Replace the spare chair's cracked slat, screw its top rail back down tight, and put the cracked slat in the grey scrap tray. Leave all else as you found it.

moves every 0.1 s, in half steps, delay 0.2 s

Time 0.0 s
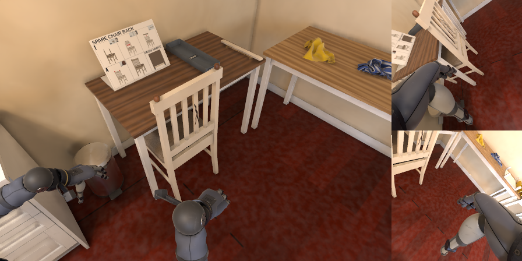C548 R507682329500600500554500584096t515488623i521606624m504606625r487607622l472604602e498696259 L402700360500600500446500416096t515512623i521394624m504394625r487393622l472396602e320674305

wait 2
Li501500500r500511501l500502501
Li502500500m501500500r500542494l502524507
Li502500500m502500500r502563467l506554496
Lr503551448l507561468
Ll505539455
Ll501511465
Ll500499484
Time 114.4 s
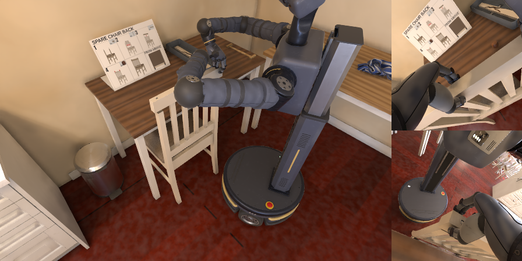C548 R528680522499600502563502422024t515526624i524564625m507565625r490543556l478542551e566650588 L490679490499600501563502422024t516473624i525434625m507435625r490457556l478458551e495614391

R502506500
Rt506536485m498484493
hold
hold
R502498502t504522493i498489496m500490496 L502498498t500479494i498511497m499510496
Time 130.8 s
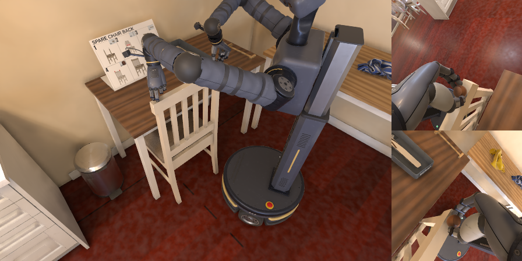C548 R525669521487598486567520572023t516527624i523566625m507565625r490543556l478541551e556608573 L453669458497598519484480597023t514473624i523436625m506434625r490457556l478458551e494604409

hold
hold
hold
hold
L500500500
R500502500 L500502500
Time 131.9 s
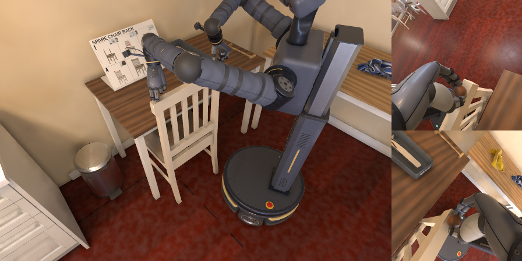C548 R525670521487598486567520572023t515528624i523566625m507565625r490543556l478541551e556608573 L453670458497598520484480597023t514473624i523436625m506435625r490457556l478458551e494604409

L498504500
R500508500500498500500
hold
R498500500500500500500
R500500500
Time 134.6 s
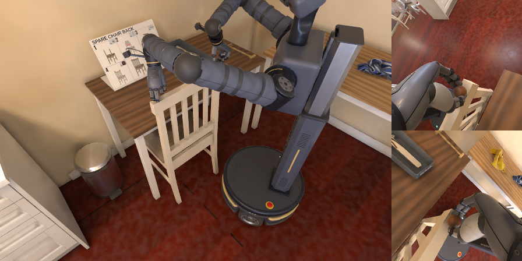C548 R526670521486598486567520572022t516527624i523565625m506564625r490543556l478541551e556609573 L453670458497598520485480597022t514472624i523437625m506435625r490457556l478458551e494604409

hold
hold
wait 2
R500498500
R500496500500500498500
R498496498504500490500
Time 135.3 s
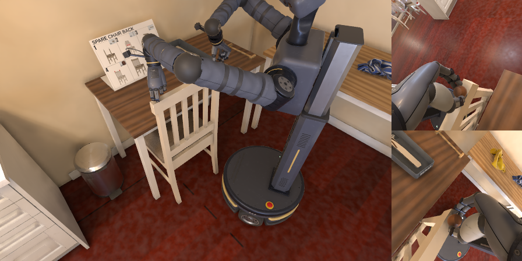C548 R525670521486598486567520572022t515528624i524566625m506565625r490543556l478541551e556609573 L453670458497598520485480597022t514472624i523437625m506435625r490457556l478458551e494604409

R498498496505500482500
R498500496505500480500e481490471 L498502500
R498500496505500480500e487478470
R498498498504500488500
R498500500502500496500
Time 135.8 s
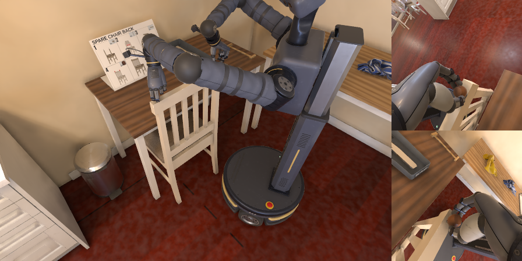C548 R526669520497599489568510572022t515528624i524566625m506565625r490543556l478541551e553608569 L453670458497598519485480597022t514472624i523437625m506435625r490457556l478458551e494604409

hold
R500500500
hold
hold
R500502500
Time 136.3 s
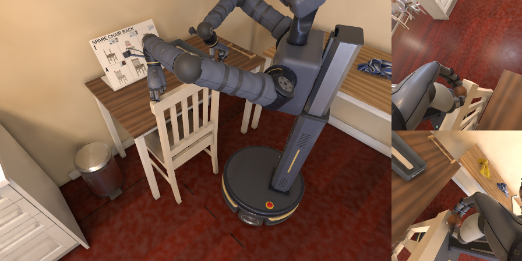C548 R526669520503600491569505573022t515528624i524566625m506565625r490543556l478541551e552606567 L453670458497598519485480597022t514473624i523437625m506435625r490457556l478458551e494604409

hold
R500504500i498492498m500493498
hold
R498504500
hold
R500502500
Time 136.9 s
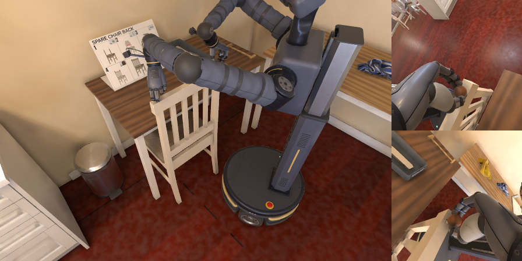C548 R526670520503600491569505573023t515528624i524566625m506565625r490543556l478541551e552606567 L453670458497598519485480597022t514473624i523437625m506435625r490457556l478458551e494604409

R500504500
R500506500
hold
R500500500 L500500500
hold
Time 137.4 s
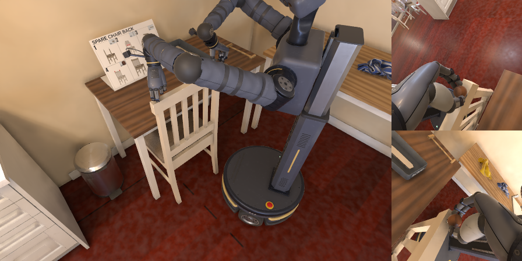C548 R526670520503600491569505573022t515528624i523566625m506565625r490543556l478541551e552607567 L453670458497598520485480597022t514473624i523437625m506435625r490457556l478458551e494604409

hold
hold
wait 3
R498500502
hold
R498502502
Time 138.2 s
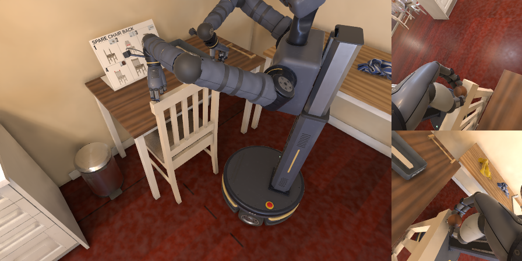C548 R526670520503600491569505573022t515528624i523566625m506565625r490543556l478541551e552607567 L453670458497598520485480597022t515473624i523437625m506435625r490457556l478458551e494604408

hold
hold
R500502500
hold
hold
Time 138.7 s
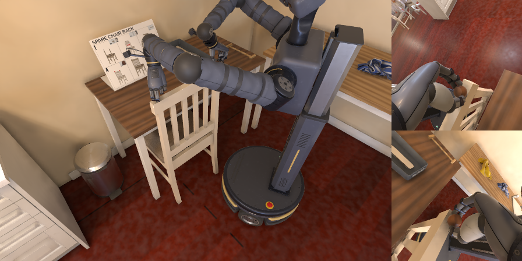C548 R526670520503600491569505573023t515528624i523566625m506565625r490543556l478541551e552607567 L453670458497598520485480597022t515473624i523437625m506435625r490457556l478458551e494604408

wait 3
R500502500
R500504500
R500504502
R500504502
R502504500
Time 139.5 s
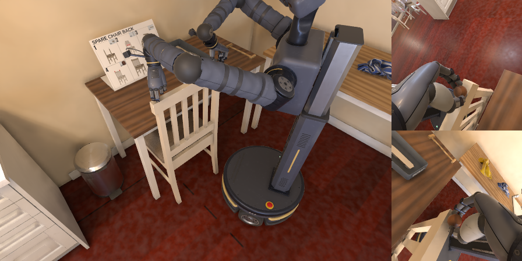C548 R526671520503600491569505573023t515528624i523566625m506565625r490543556l478541551e552608567 L453670458497598520485480597022t515473624i523437625m506435625r490457556l478458551e494604408

R502504500
R502506500
R500498500 L500500500
hold
hold
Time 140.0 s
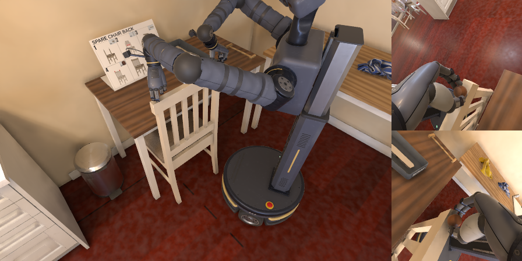C548 R526672520503600491569505573023t516527624i523566625m507565625r490543556l478541551e551608567 L453670458497598520485480597022t515473624i523437625m506435625r490457556l478458551e494604408

hold
hold
hold
Rt501509498i500496499m500496499 Lt502491498i499505499m500506498
Rt500501500i500499500m500499500 Lt500499500i500501500m500501500
R500500500500500502500t500499500i500501500m500501500 L500502502t500501500i500499500m500499500
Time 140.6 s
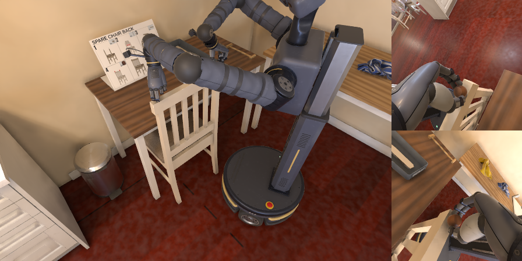C548 R526672521503600491569505573023t515528624i523566625m507565625r490543556l478541551e551608567 L453670458497598520485480597022t515473624i523437625m506435625r490457556l478458551e494604408

R502500502498500504500t500498500i500503500m500503500 Lt500502500i500497500m500497500
R502498502496500510500t500497500i500504500m500504500 L502502502t500503500i500496500m500496500
R502496502494500516500t500494500i500507500m500508500r500499502l500500502 L504502502t500507500i500491500m500493500r500501502l500501501
R504496502495500520500i500505500r500498504 L504502502m500493500r500502504l501502503
R504496502495500518500r500499503l501498505 Lt501504500m500496500r501503505l501502506
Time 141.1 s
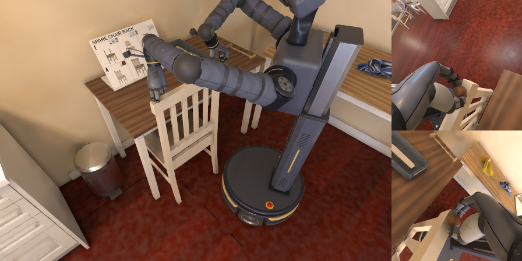C548 R526672521499599489568509572029t515525624i524569625m507568626r490543556l478541551e553608569 L453670458497598520485480597028t514475624i524433626m506432626r490457556l478458551e494604408

R504498502496500510500r500499506l500499503 L502500500r500501506l501501503
R502500500498500504500l501497504 Lr500500504l500500502
R500500500r500500504l501499503 L500500500r500499503l500500502
Rr500500502 Lr500500502
Rr500500502 Lr500500502
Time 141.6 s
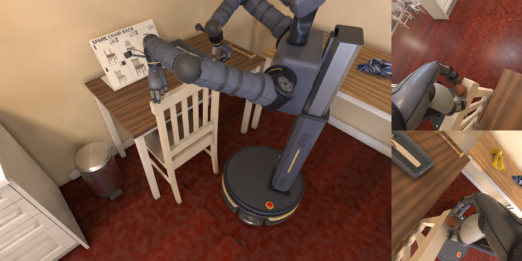C548 R526671521486598485566520572039t515520624i524574625m507575626r490541563l478539556e557607573 L454671458497598519485480597040t515481624i524426626m506426626r490459563l478460556e494604408

Rl500500501 Ll500500501
Rl500500501 Lr500501501l500500501
R502500500 L502498500r500501501
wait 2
Ll501501501
hold
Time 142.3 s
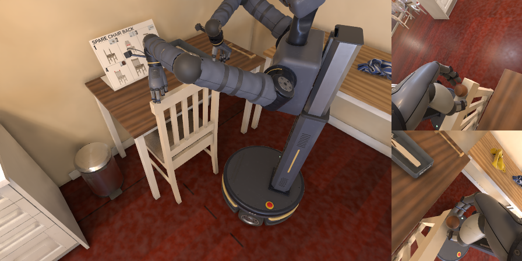C548 R526671521486598485566520572040t515520624i524574625m507575626r490541566l479539559e557607573 L454670458497598520484480597040t515481624i524426626m506426626r490460566l478460559e494604408

Rt500508500i500492500m500491500 Lt500491500i500509500m500509500
R498500498t500512500i500488500m500487500 L498502500t500488500i500513500m500513500
Rt500511500i500488500m500487499 Lt500488500i500512500m500512500
Rt500498500i500495500m500494499 L498502502t500499500i500502499
R498500500t500504498i499499499m499498498 Lt501494498i499505498m500503498r500500499
Rt501513496i499496498m499495497r500500498l500501498 Lt501487496i498508497m499506496r500500497l500500498
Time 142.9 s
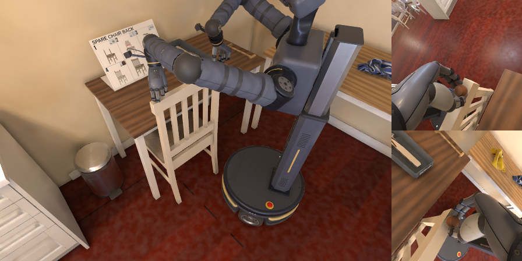C548 R526671521486598485566520572024t515526625i524565626m507565626r490541566l479539559e557607573 L454671458497598519484480597024t515474625i524434627m507435627r490460566l479461560e494604408

Rt502520495i498493498m499493497r500500497l501500497 L498502502t502481494i498511497m499509495l501500497
Ri499491497m500492497l501501497 Lr500500497
Rt501518495m500491496r500500497l501501497 Lr500500497l501499497
Ri499490497m500490496r500500497 Lr500500497
Rl500500498 Lm500510496r500500497l500500498
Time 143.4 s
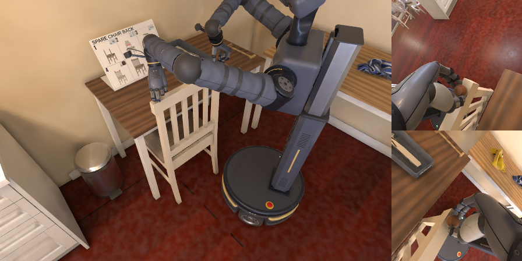C548 R526671521486598485566520572023t515527624i524565625m506565625r490541562l479540556e557607573 L454671458497598519485480597023t515472624i524434626m506435625r490460562l479461556e494605409

R500500500500512500500r500501497l500500498 L498500502500510500500r500500497l500500498
R500500498500534500500e500494496 L498500500502530500500
R500502498500562500500r500501497l500501498 L496500500502560500500r500499498l500499498
R500500498500590500500e508498508 L494500502500588500500
R500502498500608500500 L494500504500604500500e511496456
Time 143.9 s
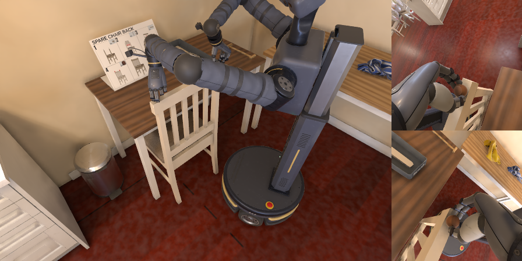C548 R526671520483598490583520553023t515528624i524565625m506565625r490542558l479540553e557606573 L454671458502598520508480598023t515472624i524434626m506435625r490460558l479460553e495604406

R500502498500614500500t502517495r500501498l500501499e523496521 L496500504500610500500r500499499l500499499
R498502498500614500500 L498500504500612500500
R498502500500614500500e539494531 L498500506500612500500e516514435
R498502500498614500500e547486531 L498500506502610500500r499499499l500499499
R498502500498614500500 L500498506502610500500
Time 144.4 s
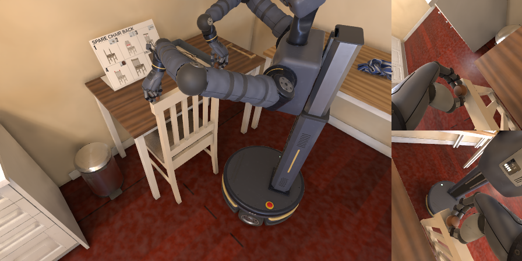C548 R526671520482598508591520464022t514528624i524565625m506565625r490543556l478542551e561606577 L454671458517598511582480554023t515472624i524434626m506435626r490459557l478459552e497605395

R498502502500614500500e557480530 L500498508500610500500
R498502502500612500500e561466520 L502498508500610500500r500499499
R498502502500610502500 L504500506502608500500
R498502504500608502500t504517495e556450498 L506500506502604500500e501528480
R500502504500606502500 L506500506500602500500
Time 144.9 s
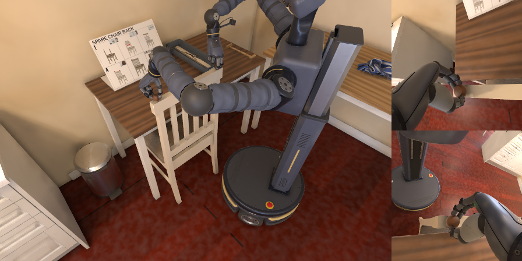C548 R525671520500598520501520402022t514527624i524565625m506565625r490543556l478542551e578598585 L453671458517598489583479448023t515472624i524435626m506435625r490458556l478458551e501614379

R500502504500606500500e545414453 L508500504500602500500e486540502
R500500502500602500500 L508500504500600498500
R502500502500586500500e525402405 L508502502502586498500
R502500502500572502500e517418399 L506502500502572498500
R502502504502568500500e509442416 L506502500500566500500
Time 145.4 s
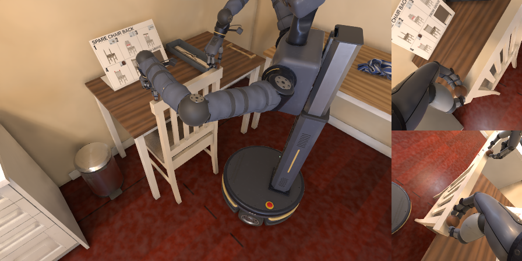C548 R525671520516598511421520441022t514527624i524565625m506565625r490543556l478542551e589575570 L453671459502598480510480403022t515473624i523436625m506436625r490457556l478458551e498622380

R502500502502570500500e504462436 L506502500498568500500
R502500502502572500500e500468440 L506502500498570498500
R502500502502572500500e496470432 L506502500498570498500
R502500502502582500500e492472422 L504502498500580500500m500507497
R504502500502598500500e480486441 L504502496500596500500e482496555
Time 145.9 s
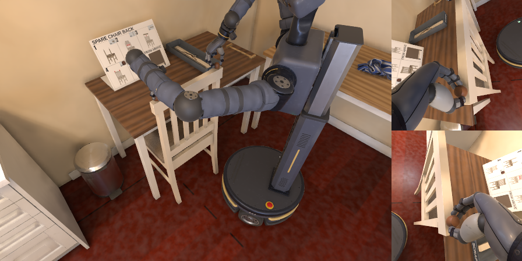C548 R525671521520598498402520503022t514527624i524565625m506565625r490543556l478542551e590564552 L454671459489598483449480416022t515474624i523436625m506437625r490457556l478458551e493624388

R504502500502608500500e465506481 L504502494498604500500
R502502500502612498500t505517495i498491497e446526516 L502502494496608500500
R502502500500614498500e433540534 L502502494498610500500
R502502498500614500500e427554546 L500502494498610498500e493486546
R502502498502614500500e424566550 L498502496498610500500e499470538
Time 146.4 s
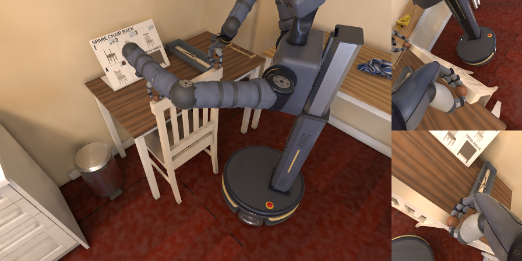C548 R525671521509598482450520584022t514527624i524565625m506565625r490543556l478542551e580567549 L454671458479598500402479494022t516474624i523436625m506437625r490457556l478458551e489623402

R502502498500614498500e437554524 L498502496498610500500e503472526
R500502498500584498500 L498502498500582500500t500481494
R498502496502538498500 L498502500500538500500
L498502500
Lt499482495
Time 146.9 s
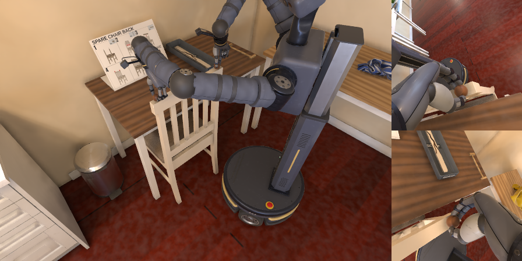C548 R526671521494598481526520594022t514528624i524565625m506565625r490543556l478542551e569576554 L454671458485598514426479564022t517473624i524435625m506437625r490457556l478458551e490619407

R498500500500500500500
hold
hold
hold
Rt505517495i498490497
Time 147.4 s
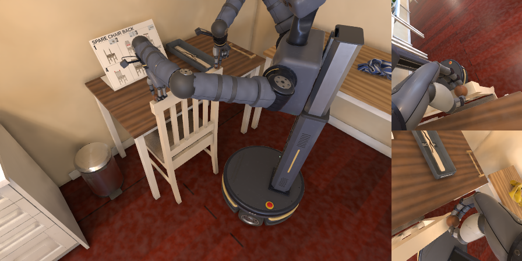C548 R526671521494598482529519594022t514528624i524565625m506565625r490543556l478542551e568576553 L454671458485598514427480565022t516473624i524435625m506436625r490457556l478458551e490619408

R498500500500500500500
hold
hold
R498500500
Rt503511497i499493498m500494498 Lt499488497i499506498m500505498
R496502500500494498500t501503500i500498500m500499500 L500502500500498500500t500497500i500501500m500501500
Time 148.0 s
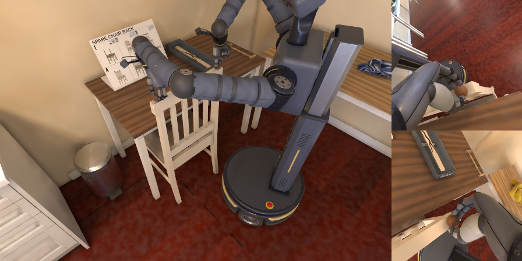C548 R526671521493598481529520594022t515528624i524565625m506565625r490543556l478542551e568576553 L454671458485598514427479565022t516473624i524435625m506436625r490457556l478458551e490619408

R496504500500486498500t500499500i500501500m500501500 L500502500500492500500t500501500i500499500m500499500
R496504500500472500500t500498500i500502500m500503500 L500502502500478500500t500502500i500498500m500497500
R496504500500454500500t500497500i500504500m500504500e501518530 L498502502500458500500t500503500i500496500m500496500
R496502500500422500500t500495500i500505500m500507500r500500501l500500501 L498500502500426500500t500505500i500493500m500493500r500500501l500500501
R496500500500396500500i500505500m500507500r500500503l501498503 L500500502500400500500t500505500i500493500m500494500r500500503l501502503e501502480
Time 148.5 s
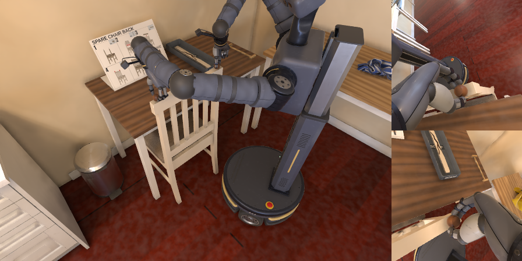C548 R525671521496598480515520597027t515525624i524567625m506567625r490543556l478542551e568577555 L454671458483598512420479556027t515476624i524433626m506434625r490457556l478458551e489619407

R498498500502386500500m500504500r500499504l500499503 L502498504500390500500t500502500i500496500r500501503l501503504
R500498498500386502500r500498507l501498505 L504498504502390500500m500498500r500502507l500501503
R500500496500386500500m500499500r500499504 L500500504502390500500r500501504l500501502e512500446
R498500496500386500500r500501503l500500503 L498500504500390500500r500500504l500500502
R500500498500388500500r500500502l500500502e542548567 L496498504500392500500r500500502
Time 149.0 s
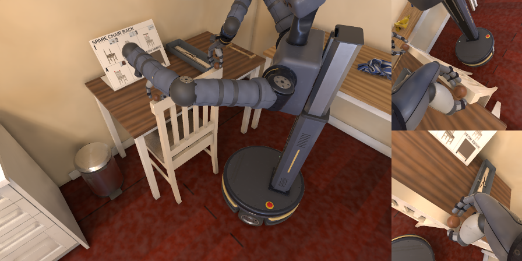C548 R525671521516598488421520558038t515521624i524573625m506574625r490541563l479539556e577585574 L454671458482598491412480458038t515480624i524426626m506427625r490459562l478460555e491620398

R500500498500392502500r500499503 L498500502502396500500r500500502l500500502
R502500496500398502500l500500501 L498498500502402502500r500500502e524486445
R502500496500402500500l500500501 L496500500502406502500r500500502l500500502
R500500496500402500500e501574540 L496500500500406502500
R500502498498402500500e485606542 L496500500500406500500r500501501e523476467
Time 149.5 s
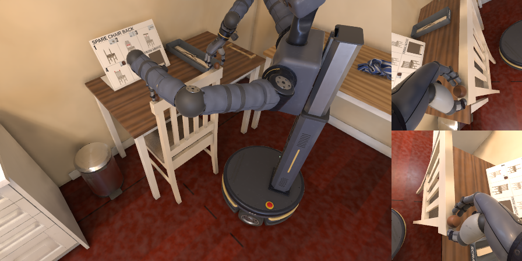C548 R525671520519598506406520473037t515520624i524573625m506573625r490540566l478539558e584596587 L454671458495598480476479405038t515480624i524426626m506427625r490459565l478460557e496619386

R502502500498400500500e473614531 L496498500502404500500l501500501
R504502502500398500500l501500501 L498500500500402500500
R506500500500396500500 L500502496500400500500e514464500
R504500498500394500500 L498500496500398500500
R504500498500394500500 L498500496500398500500e501476518
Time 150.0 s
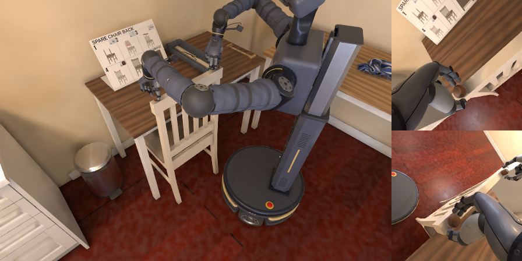C548 R525672521507598518466520408037t515520624i524573625m506573625r490540566l479539559e580620595 L454671459513598483560479423038t515480624i524426626m506427625r490460566l479460559e501612379

R502502502500390500500 L498500498500396500500e489498524
R502500502500386500500 L498500498500390500500
R502500502500386500500e445502462 L500500498500388500500
R502500502502386500500 L502500498498388500500
R502500504502386502500e455494461 L504500498498388500500
